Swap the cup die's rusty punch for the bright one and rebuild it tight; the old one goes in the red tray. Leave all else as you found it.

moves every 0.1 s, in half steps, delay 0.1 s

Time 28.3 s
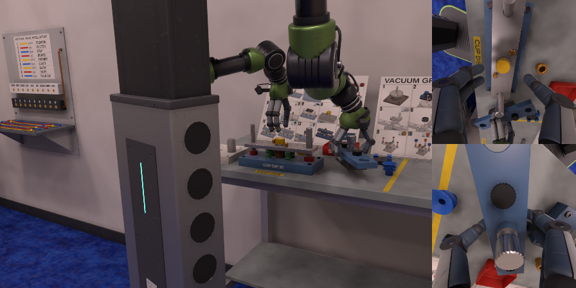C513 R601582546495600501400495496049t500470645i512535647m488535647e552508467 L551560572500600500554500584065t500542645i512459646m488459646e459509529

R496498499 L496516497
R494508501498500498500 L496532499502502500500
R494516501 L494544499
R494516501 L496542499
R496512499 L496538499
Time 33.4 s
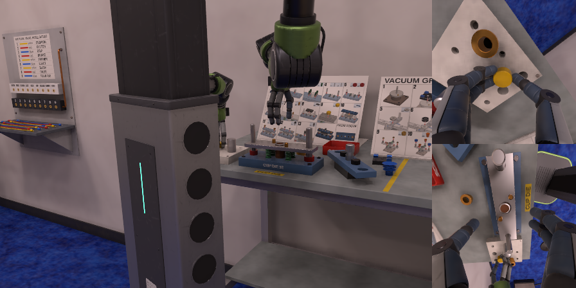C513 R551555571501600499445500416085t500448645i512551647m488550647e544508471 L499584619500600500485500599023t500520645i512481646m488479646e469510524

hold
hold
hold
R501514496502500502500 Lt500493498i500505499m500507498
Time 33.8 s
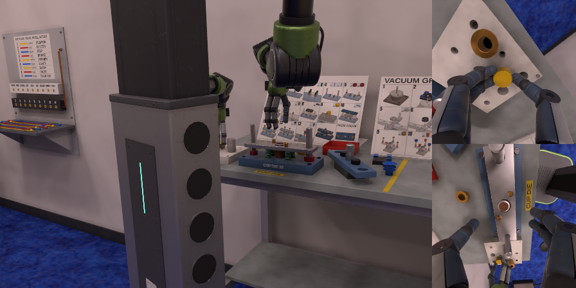C513 R550557572501600499445500416085t500448645i512551647m488550647e543507472 L499584619499600500485500599023t500520645i512481646m488479646e469510524

R503530496 Lt500498499i500502499m500502499
R503550496 Lt500501500i500499500m500499500
R501560496500498502500 Lt500502500i500498500m500498500
R499558496 Lt500503500i500497500m500497500
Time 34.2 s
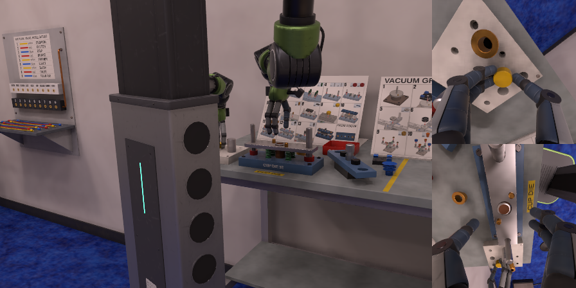C513 R550563572500600499446499416085t500448645i512551647m488550647e543508471 L499584619499600500485500599025t500522645i512480646m488478646e469510524

R499550494 L498496498t500504500i500496500m500496500
R499540496 L498480498t500512500i500488500m500488500
R501536496 L501460496t500518500i500482500m500483500
R501532496 L503432494
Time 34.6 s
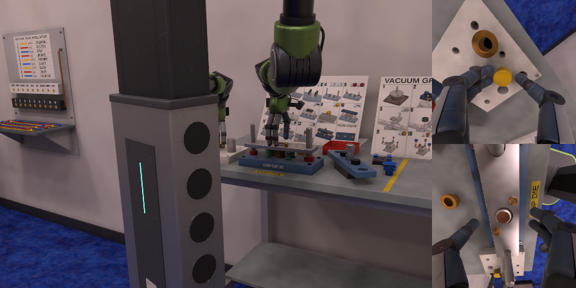C513 R550572572499600499446498416085t500448645i512551647m488550647e544508471 L499582619499600500485500599042t500530645i512472647m488470647e469510524

R501528496t500506501i500496500m500496500 L505410491
R498518498t500513501i500488500m500489500 L511394479500508500500i500496500
Rt500513500i500488500m500489500 L517388466500518500500
Rt500512500i500488500m500488500 L524396457500526500500
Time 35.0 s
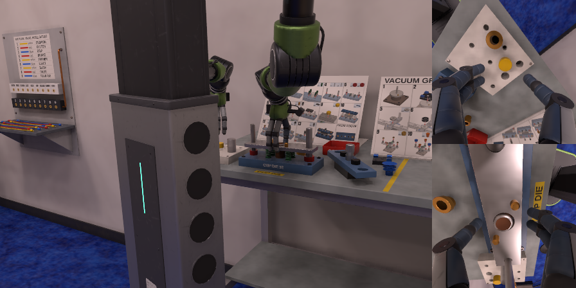C513 R550577572499600499446499416070t500457646i512544647m488544647e543507472 L501567617499600500487500599065t500542645i512460646m488459646e468509521

Rt500512500i500488500m500488500 L527410455500528500500
Rt500512500i500488500m500488500 L524430461500524500500
Rt500501500i500499500m500499500 L518448470498518500500
Rt500517495i500488497m500488497 L511468481
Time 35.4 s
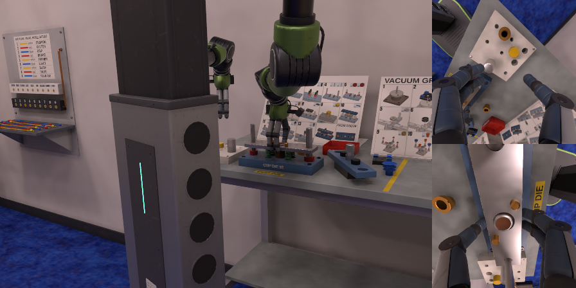C513 R550577572499600499446499416054t500464646i512535647m488535647e543507472 L505552611499600501503499600065t500542645i512460646m488459646e465508517

Rt500533488i500476493m500476493
Rt500543480i500467489m500467489
Ri500467489
Ri500465488m500466488
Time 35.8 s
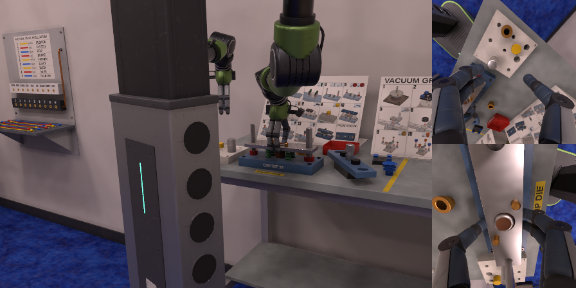C513 R550577572499600499446499416051t500466645i512535647m488535647e543507472 L506550609499600500505500600065t500542645i512460646m488459646e464508517

hold
R499490496
R501478496
R501462496
R498448498
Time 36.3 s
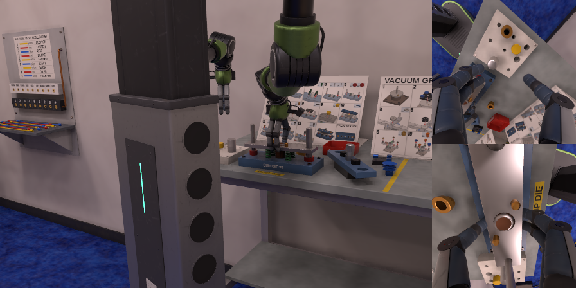C513 R550576572499600499446498416051t500466645i512534647m488534647e543507472 L506550609500600500505500600065t500542645i512460646m488459646e464508517

R498436498
R498422498
R500416500
R502416500
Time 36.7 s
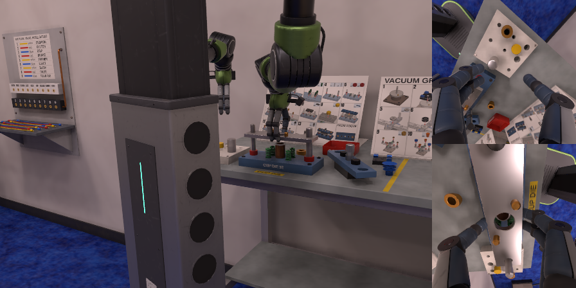C513 R550566572499600499446499416051t500466645i512534647m488534647e543508471 L506550609500600500505500600065t500542645i512460646m488459646e464508517

R504416499 L507500493502504500500
R507408493500502500500 L517500480502510500500
R524414475500508500500 L534498462500518500500
R548434448500516500500 L548498446500524500500
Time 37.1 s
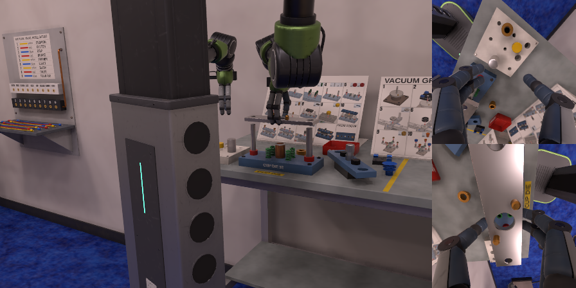C513 R551553572499600499446499416051t500466645i512534647m488534647e544508471 L508550608499600500509500600065t500542645i512460646m488459646e464508516

R570464425500524500500 L562498434500530498500
R582488411500528500500 L572498424500536498500
R586500408500530500500 L581498419500538498500
R588506408500530500500 L585498419500538500500
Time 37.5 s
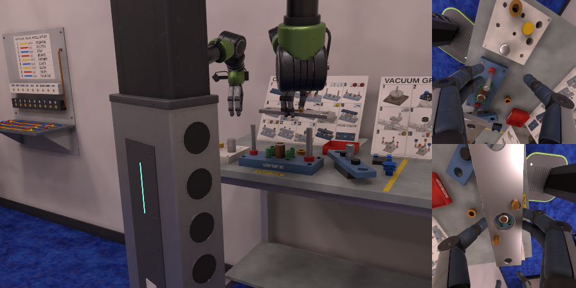C513 R563548560498600500435499424051t500466645i512534647m488534647e545509464 L519550597499600501527499596065t500542645i512460646m488459646e458507516

R588508410500530500500 L589502420498534500500
R588508410498528500500 L592504421498530500500
R588508410498528500500 L594510423498526498500
R590508408498528498500 L592514424498524498500
